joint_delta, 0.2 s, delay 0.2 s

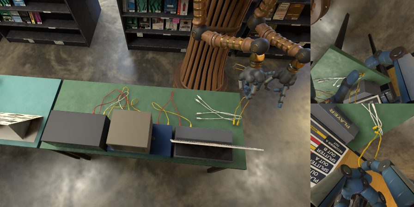R joints -20 15 -22 109 -12 -94 -53, 644 106 1095, 54 9 -84, -4 100 7, 0, tips 0 16 155, 11 0 177, 0 -24 111, -10 0 176. L joints 45 -8 -22 119 13 -101 -112, 512 328 956, 26 -18 -95, 5 98 -17, 26, tips 0 22 163, 146 0 157, 0 -23 163, -144 0 159. Torso joints 588. Base. Camera 1171 -346 2061, -41 -7 -91, -10 99 -3

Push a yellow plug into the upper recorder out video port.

R500521501505501485495500t500504495i489500494m500498502r514501491 L500500500500500500500501t500500500i501500500m500500500r497500498 B500500500
